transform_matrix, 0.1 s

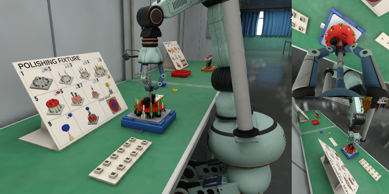R 240 288 152, 0 0 -100, -2 -100 0, 26, tips 0 -21 147, 18 11 147, -19 10 146. Base. Camera -66 1028 347, 38 -88 -29, -92 -40 0
matrix: 1.000 -0.022 0.001 0.240 -0.022 -1.000 0.000 0.288 0.001 0.000 -1.000 0.152; gripper: 0.026; thumb: 0.000 -0.021 0.147; index: 0.018 0.011 0.147; middle: -0.019 0.010 0.146
base: 0.000 0.000 0.000

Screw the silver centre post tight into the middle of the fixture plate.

matrix: 0.897 0.442 0.001 0.240 0.442 -0.897 0.000 0.288 0.001 0.000 -1.000 0.152; gripper: 0.036; thumb: 0.000 -0.027 0.147; index: 0.023 0.013 0.147; middle: -0.022 0.012 0.147
